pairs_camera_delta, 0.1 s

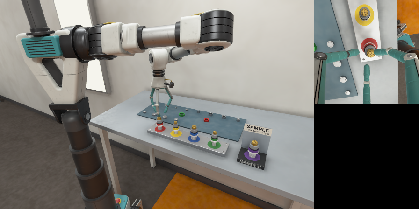R 18 42 952, 5 91 42, -95 17 -25, 39, tips 0 -26 199, 22 13 199, -22 13 199. Base. Camera 561, -8 -90 -42

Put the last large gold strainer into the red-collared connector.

position x=+24 y=-18 z=+17 rotation rx=-0.4 ry=-4.2 rz=-2.0 grip=+1 thumb thumb_x=+0 thumb_y=+0 thumb_z=+0 index index_x=+0 index_y=+0 index_z=+0 middle middle_x=+0 middle_y=+0 middle_z=+0 | base forward=+0 left=+0 turn_left=+0.0
